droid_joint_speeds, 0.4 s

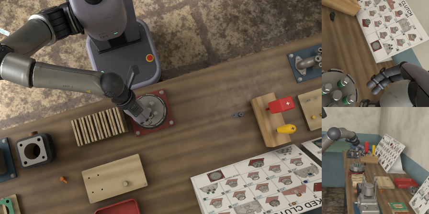R joints 144 30 61 113 -75 -52 52, 448 33 175, 0 0 -100, 89 45 0, 19, tips 12 24 105, 20 55 105, 5 55 105, -9 34 55. Torso joints 620. Base. Camera 548 61 1122, -11 3 -99, 31 95 0

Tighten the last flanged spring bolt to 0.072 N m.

[0.00, -0.01, 0.01, -0.06, 0.04, -0.02, -0.06, 0.76, 0.000, 0.000, 0.000, 0.000, 0.000, 0.000, 0.000, 0.000, 0.000, 0.000, 0.000, 0.000, 0.000, 0.000, 0.000, 0.000]
